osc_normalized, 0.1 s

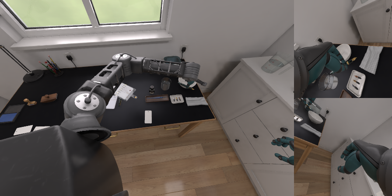R 742 -65 198, 24 13 -96, 50 83 24, 31, tips 15 24 124, 21 69 125, 4 70 125, -13 70 122. L 586 402 158, 0 1 -100, -79 -62 -1, 1, tips 16 -35 124, 16 -58 126, 7 -45 63, -11 -43 56. Base. Camera 181 67 682, 16 52 -84, 95 -30 0

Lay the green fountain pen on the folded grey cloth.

[0.000, 0.000, 0.000, 0.000, 0.000, 0.000, 0.37, 0.000, 0.000, 0.000, 0.000, 0.000, 0.000, 0.000, 0.000, 0.000, 0.000, 0.000, 0.000, 0.000, 0.000, 0.000, 0.000, 0.000, 0.000, 1.00, 0.000, 0.000, 0.000, 0.000, 0.000, 0.000, 0.000, 0.000, 0.000, 0.000, 0.000, 0.000, 0.000, 0.000, 0.000]
